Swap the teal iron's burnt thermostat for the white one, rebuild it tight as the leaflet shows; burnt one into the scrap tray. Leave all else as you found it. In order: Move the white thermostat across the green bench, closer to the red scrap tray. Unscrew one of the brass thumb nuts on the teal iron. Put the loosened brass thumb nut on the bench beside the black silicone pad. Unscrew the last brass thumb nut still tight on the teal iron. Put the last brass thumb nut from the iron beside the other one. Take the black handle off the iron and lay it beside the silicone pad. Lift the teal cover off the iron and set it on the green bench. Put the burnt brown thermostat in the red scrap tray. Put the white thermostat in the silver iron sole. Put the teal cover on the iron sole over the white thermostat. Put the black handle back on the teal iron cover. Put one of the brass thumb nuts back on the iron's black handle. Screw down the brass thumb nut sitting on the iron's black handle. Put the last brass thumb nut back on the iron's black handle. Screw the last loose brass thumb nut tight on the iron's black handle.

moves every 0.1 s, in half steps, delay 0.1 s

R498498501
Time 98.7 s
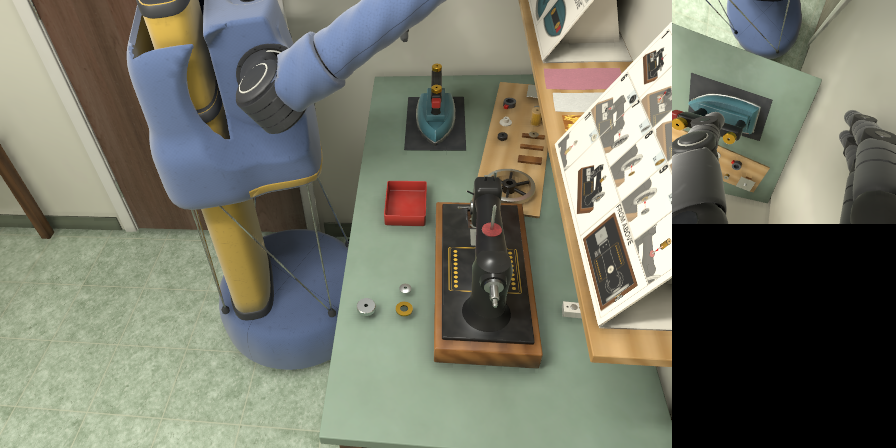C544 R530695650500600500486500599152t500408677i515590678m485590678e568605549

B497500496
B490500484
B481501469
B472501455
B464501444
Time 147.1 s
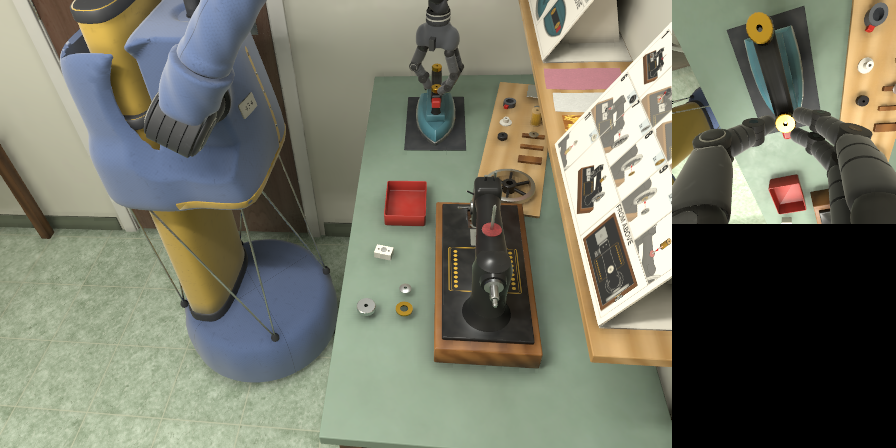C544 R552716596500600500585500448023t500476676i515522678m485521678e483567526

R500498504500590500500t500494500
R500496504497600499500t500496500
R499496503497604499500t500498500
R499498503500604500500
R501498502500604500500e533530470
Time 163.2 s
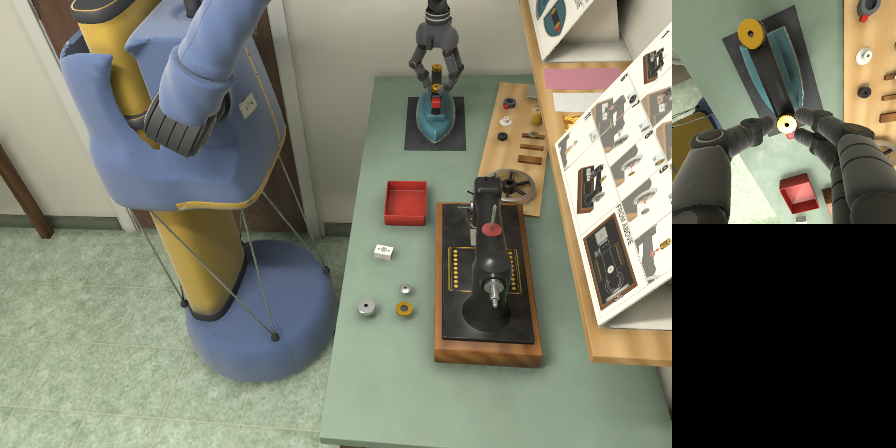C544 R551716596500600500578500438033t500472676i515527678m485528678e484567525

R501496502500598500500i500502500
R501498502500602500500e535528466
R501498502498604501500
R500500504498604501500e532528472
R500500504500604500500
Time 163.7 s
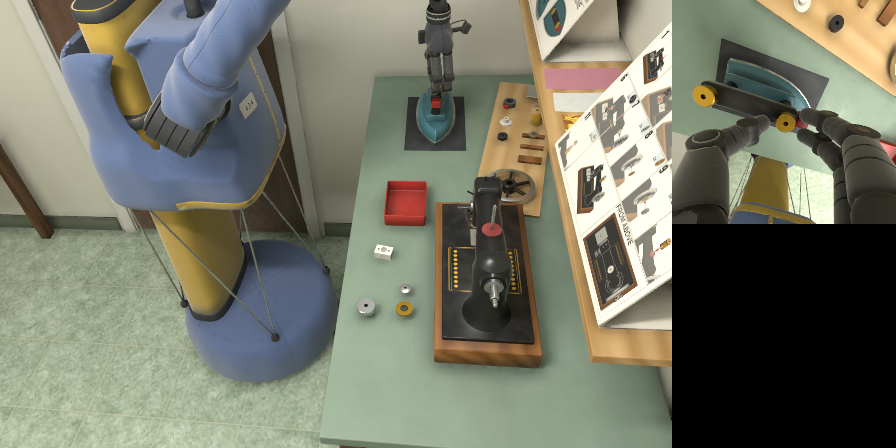C544 R552716596500600500494500400037t500470676i515530678m485529678e492574516

R499498503500604500500
R500498500500604500500e531530474
R500498500498604501500
R499498503498604501500
R501500502499602498500e530534476
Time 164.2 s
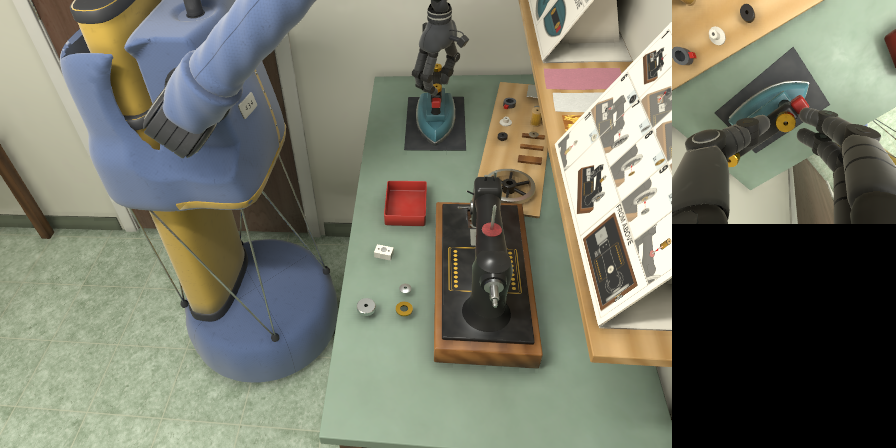C544 R552716596499600500414500449037t500470676i515530678m485529678e500582507

R500500500499600498500
R497498499498600501500e525532479
R497498499498600501500
R498498501500598500500e524532482
R497498502500600500500
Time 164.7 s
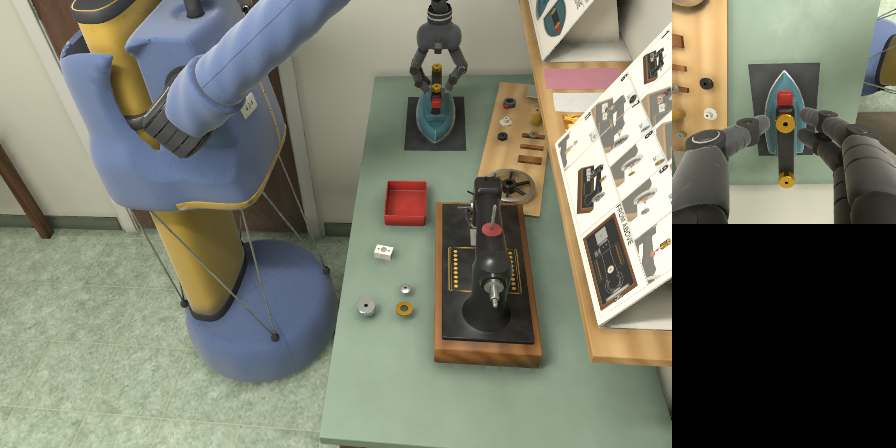C544 R553716595500600500408500539037t500470676i515530678m485529678e506590501

R496498500500600500500e523532483
R497500499498600501500
R497500502498598501500
R497502502500600500500e521532489
R496502500500600500500
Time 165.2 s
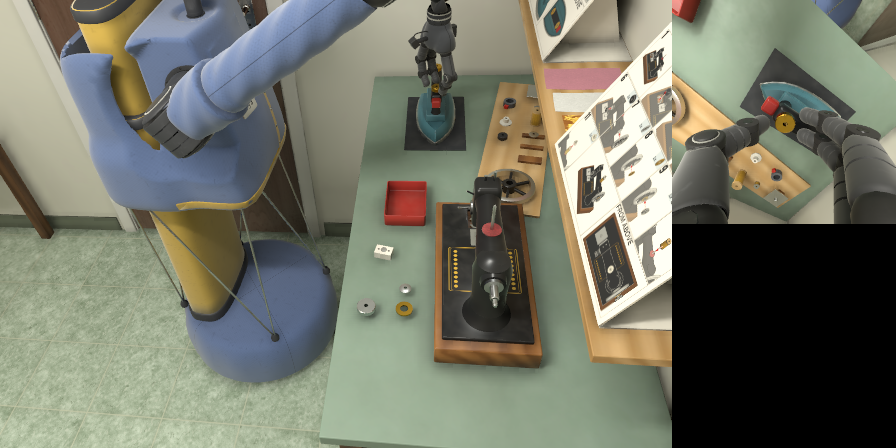C544 R552716595500600500477500597037t500470676i515530678m485529678e512599497

R495500503500600500500
R497500502498598501500e521532492
R497500502498598501500
R495500503500592500500e515526493
R496502505500558500500e506510498
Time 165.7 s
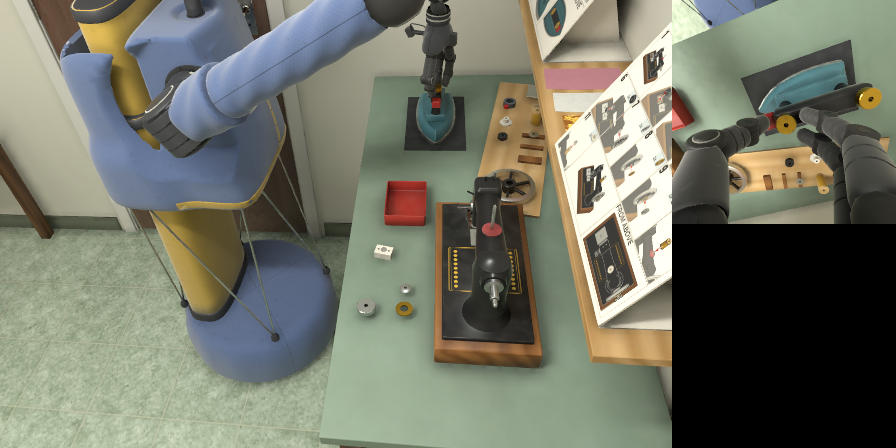C544 R551716595500600500562500578037t500470676i515530678m485529678e517606494

R497502502500522500500e496494505
hold
R498498501500500500500
R499498503
hold
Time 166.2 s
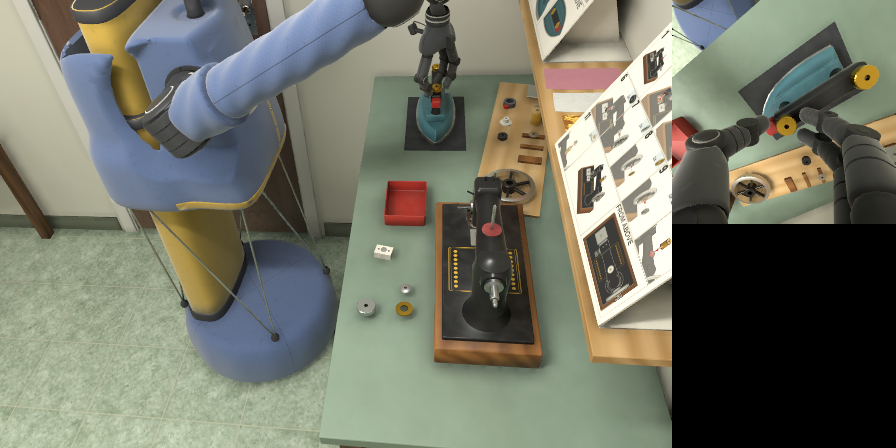C544 R551717595500600500570500571037t500470676i515530678m485529678e516605494

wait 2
Rt500507500i500493500m500493500
R498498501t500503500i500499500m500499500
Rt500515495i500489497m500489497
Rt500505500i500496500m500496500
Ri500497501m500497501
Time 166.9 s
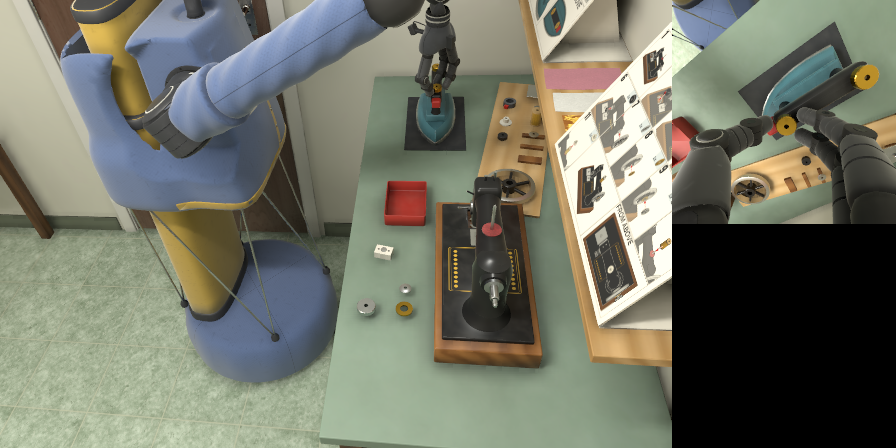C544 R551717595500600500570500572021t500479674i515523676m485522676e516605494

Rt500495502i500499502m500504502
R499498503500482500500i500497501
R501498502500444500500t500514495i500490497m500489497e493484507
R501498502499414498500t500529487i500480491m500477491
R501498502499404498500t500498501i500501500m500496500e484472512
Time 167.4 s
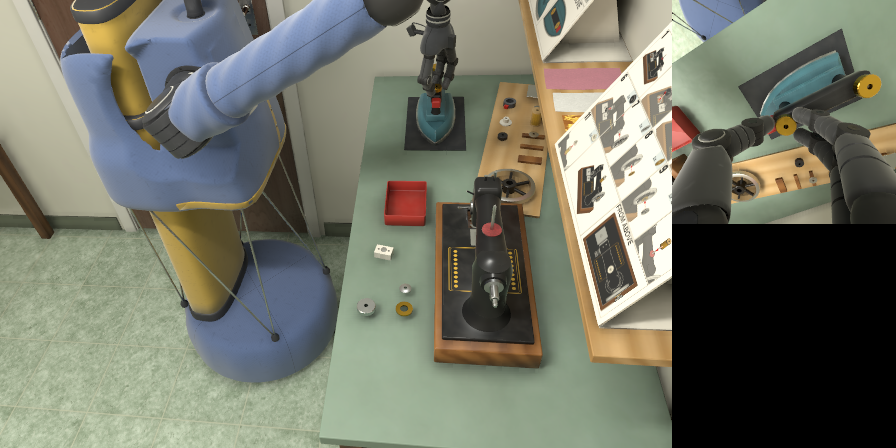C544 R551717595500600500548500588017t500480676i515519678m485520677e514602496

R501496502500402500500t500509497i500492498m500495499
R501496502500398500500t500520491i500483494m500486495e482472513
R499498503500398500500t500526487i500478491m500482492
R500496504500400500500t500522490i500482493m500485494e482472516
R500498504500400500500t500520492i500483494m500486495
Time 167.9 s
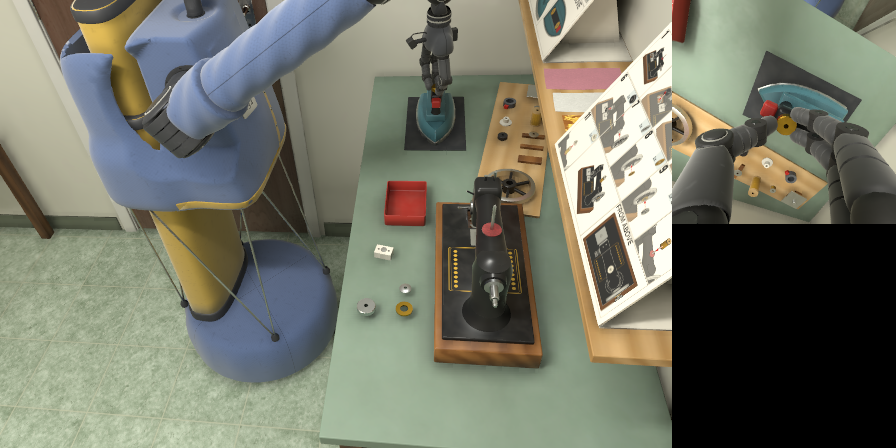C544 R552717595500600500458500591015t500480675i515517677m485518677e509594499

R499496506500400500500t500519492i500484494m500488495e480470520
R499496506500400500500t500518493i500485495m500489496
R499496506500400500500t500517493i500486495e478470521
R499498506502398499500t500516494i500487495m500490497
R499498506502398499500t500515494m500491497e478472521
